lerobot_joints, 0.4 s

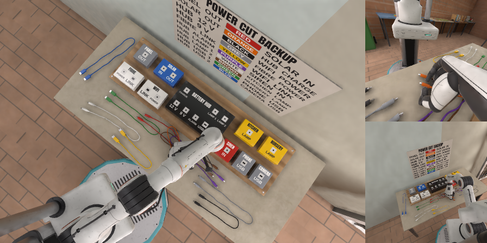R joints -5 51 84 -140 -108 78, 495 18 2, -23 -36 -91, -85 52 0, 9, tips 25 45 154, 25 89 156, 9 62 106, -15 57 94, -30 56 85. Torso joints 487. Base. Camera 529 49 1277, 7 13 -99, 86 -51 0
{"j1.pos": -5.2, "j2.pos": 51.1, "j3.pos": 83.7, "j4.pos": -140.2, "j5.pos": -107.9, "j6.pos": 77.5, "grip.pos": 7, "thumb_x.pos": 24.7, "thumb_y.pos": 44.9, "thumb_z.pos": 154.3, "index_x.pos": 24.9, "index_y.pos": 88.9, "index_z.pos": 156.4, "middle_x.pos": 8.9, "middle_y.pos": 61.8, "middle_z.pos": 105.8, "ring_x.pos": -14.6, "ring_y.pos": 56.7, "ring_z.pos": 93.7, "little_x.pos": -30.1, "little_y.pos": 55.7, "little_z.pos": 84.7, "t1.pos": 487.2, "forward.pos": 0.0, "left.pos": 0.0, "turn_left.pos": 0.0}

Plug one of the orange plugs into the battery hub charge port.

{"j1.pos": -5.2, "j2.pos": 51.0, "j3.pos": 83.8, "j4.pos": -140.4, "j5.pos": -107.7, "j6.pos": 77.4, "grip.pos": 2, "thumb_x.pos": 24.2, "thumb_y.pos": 49.1, "thumb_z.pos": 154.3, "index_x.pos": 24.9, "index_y.pos": 83.9, "index_z.pos": 156.4, "middle_x.pos": 9.0, "middle_y.pos": 62.0, "middle_z.pos": 105.7, "ring_x.pos": -14.7, "ring_y.pos": 56.8, "ring_z.pos": 93.8, "little_x.pos": -30.3, "little_y.pos": 55.8, "little_z.pos": 84.8, "t1.pos": 487.2, "forward.pos": 0.0, "left.pos": 0.0, "turn_left.pos": 0.0}
